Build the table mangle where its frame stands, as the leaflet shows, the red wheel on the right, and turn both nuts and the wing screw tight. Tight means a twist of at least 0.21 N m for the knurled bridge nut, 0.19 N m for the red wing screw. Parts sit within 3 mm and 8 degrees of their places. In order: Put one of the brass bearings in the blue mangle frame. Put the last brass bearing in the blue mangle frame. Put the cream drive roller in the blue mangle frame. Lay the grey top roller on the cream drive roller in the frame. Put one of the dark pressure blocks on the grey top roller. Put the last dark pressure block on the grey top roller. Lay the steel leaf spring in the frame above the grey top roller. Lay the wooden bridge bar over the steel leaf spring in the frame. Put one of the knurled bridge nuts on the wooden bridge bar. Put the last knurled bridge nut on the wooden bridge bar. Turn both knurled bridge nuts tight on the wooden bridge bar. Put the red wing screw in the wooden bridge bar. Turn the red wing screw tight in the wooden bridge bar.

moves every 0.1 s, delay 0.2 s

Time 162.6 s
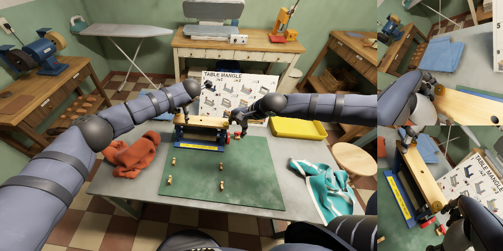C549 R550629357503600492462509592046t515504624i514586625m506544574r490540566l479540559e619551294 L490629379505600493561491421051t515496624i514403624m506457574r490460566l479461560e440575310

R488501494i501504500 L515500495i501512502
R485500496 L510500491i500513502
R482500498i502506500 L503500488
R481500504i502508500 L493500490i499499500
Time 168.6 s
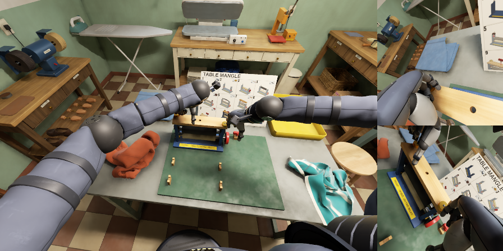C549 R543630354503600492463509592044t515504624i514583626m506544574r490540566l479540559e615552299 L495629375505600494560492421044t515496625i516416626m506457574r490460566l479461560e442576310

R493500513i502513499 L483501496
R505501511i500506499 L484501500i499494499
R512500508i498499500 L485501503i499490499
R510499508i498496500 L486501506i498486499
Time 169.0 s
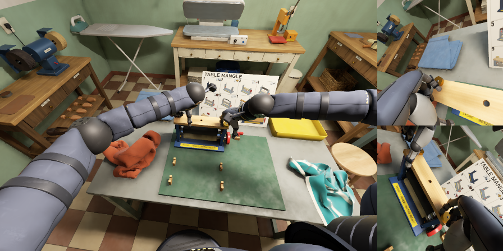C549 R541629359503600492462509592050t515504624i518595625m506544574r490540566l479540559e614551301 L490629373505600493560492420042t515496624i516420626m506457574r490460566l479461560e435577309

R502499512i497492501 L491501511i499485499
R498499516502501500500i497491501e495496506 L498501514i500484498
R496500517506500503500i497493501e494499506 L509501512i501498499
R496500513507500504500i499499500 L510499510i501504500
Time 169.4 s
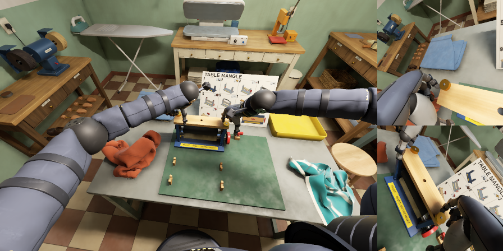C549 R543629363504600493462508592047t515504624i515589625m506544574r490540566l479540559e614550302 L488629376506600493560491421050t515496625i514406625m506457574r490460566l479461560e436577309

R497499505505500502500i500501500 L501497509i500506501e508494502
Ri501502500 L492497511502500501500i500507502e502493502
L488499513506500504500
L490500512507500505500i500501500
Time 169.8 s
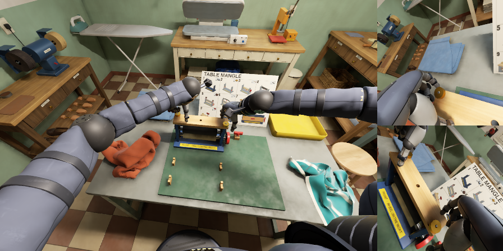C549 R541629367500600500461500592047t515504624i515588626m506544574r490540566l479540559e613551303 L488628381505600494560492421048t515496624i515410625m506457574r490460566l479461560e439574310

L495500506
hold
hold
hold
